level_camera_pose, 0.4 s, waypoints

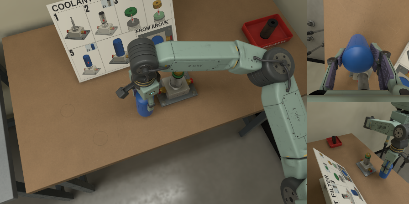R -18 758 334, 0 100 0, -54 0 84, 58. Base. Camera 883, 1 92 39, 100 -1 0
R495689333500600500446500584058 B500500500

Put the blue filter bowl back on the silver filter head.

R502666340500600500403500525048
